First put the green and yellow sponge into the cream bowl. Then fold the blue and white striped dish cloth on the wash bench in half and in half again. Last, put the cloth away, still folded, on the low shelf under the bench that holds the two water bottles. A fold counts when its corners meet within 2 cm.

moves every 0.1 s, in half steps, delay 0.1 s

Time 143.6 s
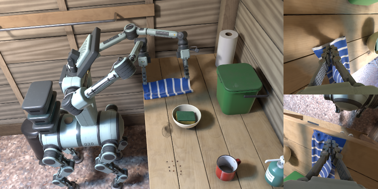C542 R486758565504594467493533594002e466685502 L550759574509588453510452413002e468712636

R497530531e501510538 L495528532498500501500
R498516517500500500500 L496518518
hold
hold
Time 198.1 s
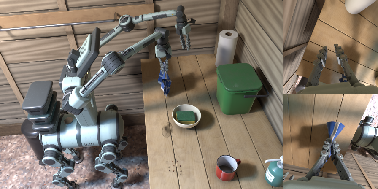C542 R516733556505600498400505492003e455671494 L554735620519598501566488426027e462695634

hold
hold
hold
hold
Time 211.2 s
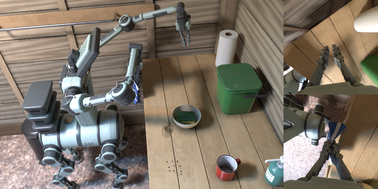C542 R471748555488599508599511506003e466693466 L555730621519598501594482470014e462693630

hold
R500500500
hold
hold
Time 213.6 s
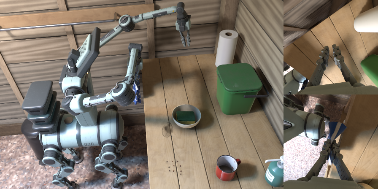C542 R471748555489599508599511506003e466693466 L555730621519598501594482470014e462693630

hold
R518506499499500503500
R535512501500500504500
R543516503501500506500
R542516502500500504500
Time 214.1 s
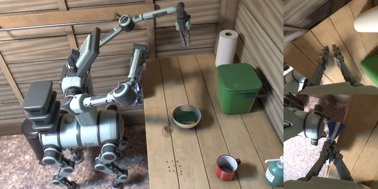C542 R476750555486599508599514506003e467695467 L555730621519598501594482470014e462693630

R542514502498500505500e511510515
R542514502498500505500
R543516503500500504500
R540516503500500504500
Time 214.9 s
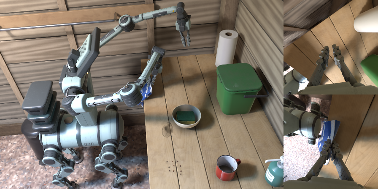C542 R496757556475597507597524506003e474704475 L555730621519598501594482470014e462693630

R542514502500500504500
R540512503499500503500
R539510504
R539510501498500501500
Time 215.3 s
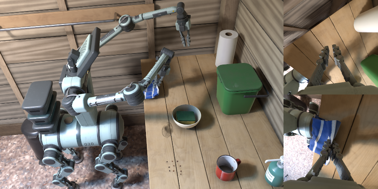C542 R505760556472596507596527506003e476707481 L555730621519598501594482470014e462693630

R539510501499500503500
R540510503
R538508502500500500500
R533508502501500502500
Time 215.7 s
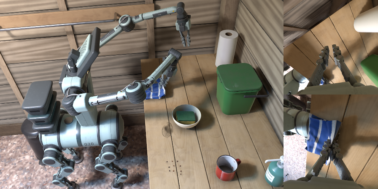C542 R514762557470595507595529506003e478710487 L555730621519598501594482470014e462693630

R519504501
R505502502
hold
hold
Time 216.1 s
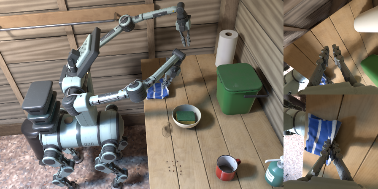C542 R516763557470595507595530506003e478711489 L555730621519598501594482470014e462693630

R502502499499500507500 L488494486501492502538
R504506500499500514500 L475486473502482503500
R504506500498500517500 L462478462503474505500
R503506501498500513500 L456476454501468506500
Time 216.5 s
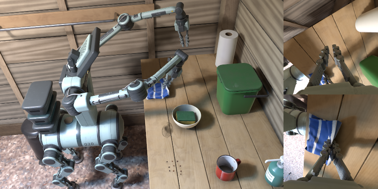C542 R517763557463593507593537506003e479713492 L551728617517598503596484479017e461691631

R500504500499500507500 L451474450502466508500
L449476450502466508500e485468481
L449484450502466508500e484470484
L448490451500466509500e484474488
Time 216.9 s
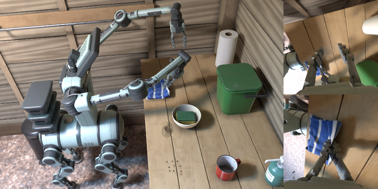C542 R517764557459591506591541505003e480715496 L539722604509599510599490508051e456683628

L445500451499466507500
L439510449499464503500
L434522448499464503500
L430530450499466503500
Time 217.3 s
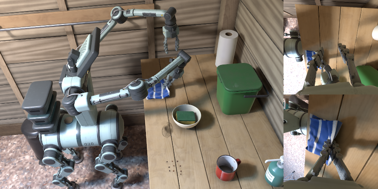C542 R517764557459591506591541505003e480715496 L527723594504599511595492531052e453678629

L430538450499466503500
L429540451497464502500
L429540451497464502500e479480503
L430542450499466503500
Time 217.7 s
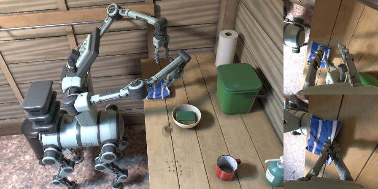C542 R517764557459591506591541505003e480715496 L509733582500599512581493558052e446673632

L432544449499466503500
L437546453498464501500
L450546459496464500500
L463546463494466497500
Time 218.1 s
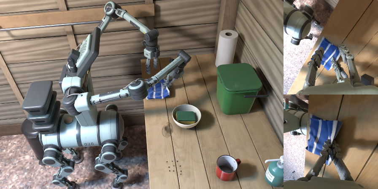C542 R517764557459591506591541505003e480715496 L497742573497599511565493576052e444670630

L472548467494466497500e494490490
L479548471495466496500
L482548471494466494500
L480548472494468494500
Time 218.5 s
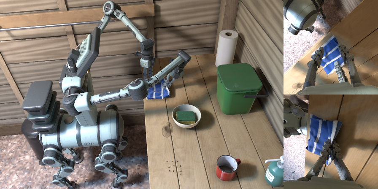C542 R517764557459591506591541505003e480715496 L491753565498600507542495591052e443668627

L485538477495476496500
L491526484496482497500
L496514493496490497500
hold
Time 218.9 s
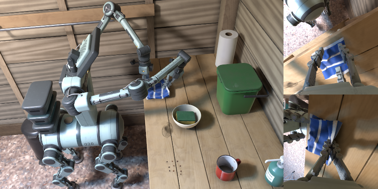C542 R517764557459591506591541505003e480715496 L488761561500600504525496597052e443668624

hold
L500508500500500500504
L500516500
L501518502
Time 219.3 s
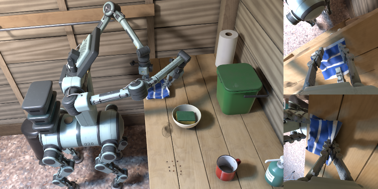C542 R517764557459591506591541505003e480715496 L488762561501600503525497597051e444668624

L501518502
L501518502
L501516502
L500510500
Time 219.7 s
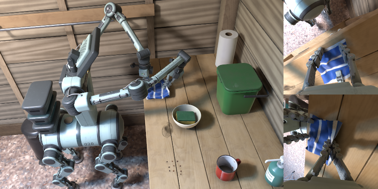C542 R517764557459591506591541505003e480715496 L488766561501600503525497597056e445669624

L500504500500498500503
L499504503
L500504504498496501504
L498504505
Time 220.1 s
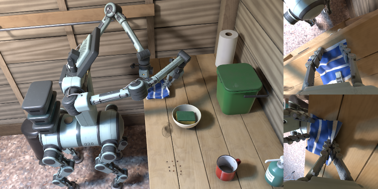C542 R517764557459591506591541505003e480715496 L488767561501600503524497597060e445669624

L498504505501496502504
L498504505501496502500e504506507
L500504504500496500504
L498504505500496500500
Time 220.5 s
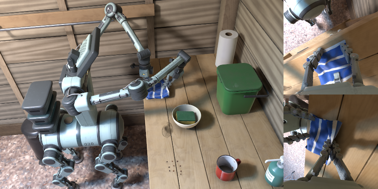C542 R517764557459591506591541505003e480715496 L488767562500600503521497598068e445670625

L498502505500496500500
hold
hold
hold
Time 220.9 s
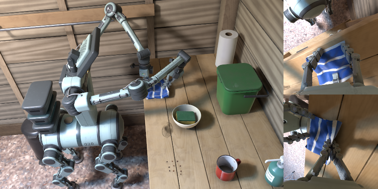C542 R517764557459591506591541505003e480715496 L488767563501600502519498598070e445670626

L498490501
L497476502
L496462500500502500500
L498454501501506502500
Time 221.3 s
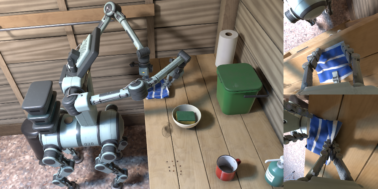C542 R517764557459591506591541505003e480715496 L487764563500600503519497598070e444669627

L507454505502516503500
L515456510503526505500
L519456513505532504500
L521454513505534504500
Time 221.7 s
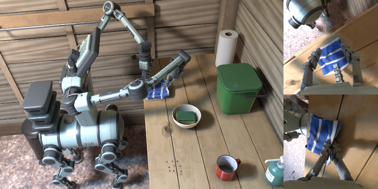C542 R517764557459591506591541505003e480715496 L490752565498600505537496593070e443669629

L523454512506534506500
L524456514506534506500
L529458518505534504500e506504494
L534458524504534503500
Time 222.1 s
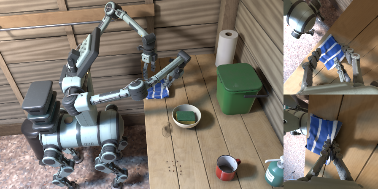C542 R517764557459591506591541505003e480715496 L495742569496600509560495580070e445670629

L547456535503534501500
L562456545502534499500
L569460553502534499500
R500500500500500500510 L570460555501534497500
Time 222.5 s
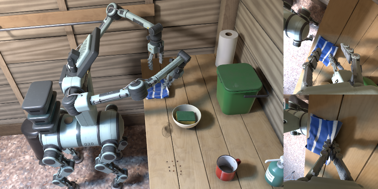C542 R517764557459591506591541505003e480715496 L506733577498599511577495563070e447673630

R496498500 L569460553499534498500e515514498
R491496500500500500517 L569460553499536498500e517512490
R492496498 L571462552501536497500
R493496499500500500516 L572464554503534496500
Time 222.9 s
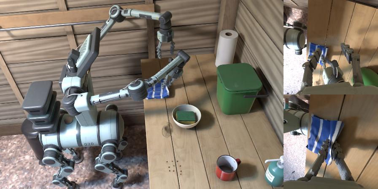C542 R516763557459591506591541505020e479714494 L524722590502600510593495537070e452678629

R494496501 L572470558503530498500
R493496499500500500508 L570478559502524499500
R493498499e497488495 L561488551501518497500
R493498499e499490498 L547496538501512497500
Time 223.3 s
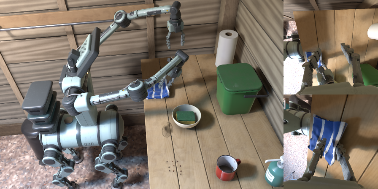C542 R514763557459591506591540505034e479714493 L537717602504600509598495520070e458682623

L525498520
hold
L502500499
hold
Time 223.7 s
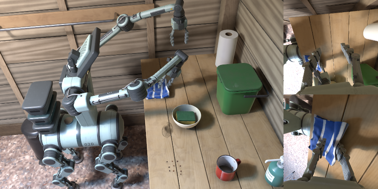C542 R514762557459591506591540505034e479712493 L542717606505599509598494516070e461686618

hold
R500500500
R502500499500500500493
R504502500
R507504501498500501486
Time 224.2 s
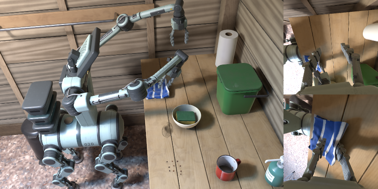C542 R514762557459591506591540505034e479712493 L542717606505599510598493516070e461686618

R507504501
R507504501500500500486
R507502501
R508502502500500500485
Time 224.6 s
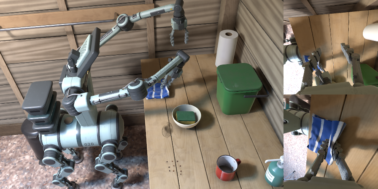C542 R516763557459591506591541505014e479713495 L542717606505599510598493517070e461686618

R508504502
R507504501
hold
hold
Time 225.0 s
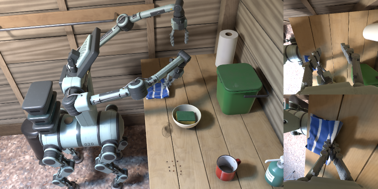C542 R517764557459591506591541505003e479714497 L542717606505599510598493516070e461686618

hold
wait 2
R495478498501500497500
R487456498501500493500
R483442498501500490500
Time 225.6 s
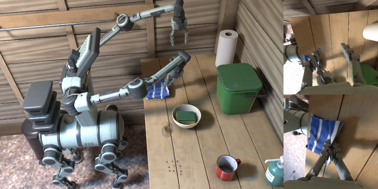C542 R517762557459591506591540505003e479713496 L542717606505599510598494516070e461686618

R478440498501500490500
R473438497500500488500
R466436496501500486500
R460434495503502485500
